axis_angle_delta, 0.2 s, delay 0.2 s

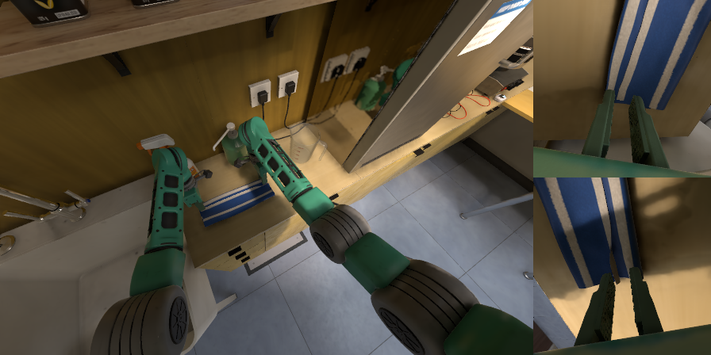R 574 -183 22, -24 0 -97, 97 0 -24, 20. L 584 82 23, -24 0 -97, -97 0 24, 20. Base. Camera 258 -31 686, 43 -23 -88, -47 -88 0

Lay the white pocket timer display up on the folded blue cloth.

right position: -0.7 0.0 3.9; rotation: -0.02 -1.00 0.00 13.5
left position: -0.8 0.0 3.9; rotation: -0.02 -1.00 0.00 13.5
